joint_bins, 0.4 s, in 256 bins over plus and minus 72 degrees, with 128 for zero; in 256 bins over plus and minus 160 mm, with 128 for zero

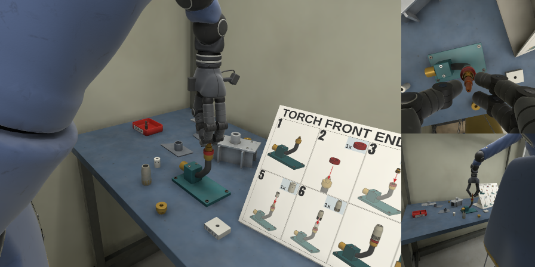R joints 144 10 -125 120 -45 36 -62, 580 54 178, -1 -1 -100, -18 -98 1, 15, tips 0 -20 177, 15 18 179, -15 17 178. Torso joints 555. Camera 177 -515 495, 51 76 -41, 83 -55 2

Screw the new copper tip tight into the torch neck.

133 125 121 129 137 130 55 25 128 128 128 128 128 128 128 128 128 127
